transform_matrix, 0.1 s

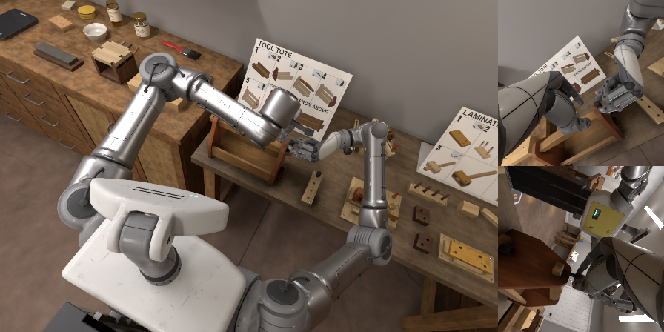R 603 -106 1076, 5 96 -28, -100 6 4, 5, tips 16 36 135, 17 66 135, 7 47 72, -11 45 64. L 581 -73 1134, 0 0 -100, -100 1 0, 18, tips 15 -27 134, 17 -75 136, 7 -47 80, -11 -44 71. Base. Camera -10 -150 1815, 52 16 -84, 43 -90 10
right matrix: -0.060 -0.997 0.049 0.603 -0.274 0.064 0.960 -0.106 -0.960 0.044 -0.277 1.076; gripper: 0.005; thumb: 0.016 0.036 0.135; index: 0.017 0.066 0.135; middle: 0.007 0.047 0.072; ring: -0.011 0.045 0.064
left matrix: -0.010 -1.000 0.001 0.581 -1.000 0.010 0.002 -0.073 -0.002 -0.001 -1.000 1.134; gripper: 0.018; thumb: 0.015 -0.027 0.134; index: 0.017 -0.075 0.136; middle: 0.007 -0.047 0.080; ring: -0.011 -0.044 0.071
base: 0.000 0.000 0.000

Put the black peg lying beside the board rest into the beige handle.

right matrix: -0.098 -0.994 0.038 0.604 -0.264 0.063 0.963 -0.107 -0.960 0.084 -0.268 1.075; gripper: 0.000; thumb: 0.015 0.041 0.133; index: 0.018 0.061 0.134; middle: 0.007 0.048 0.072; ring: -0.011 0.045 0.063
left index: 0.017 -0.074 0.136
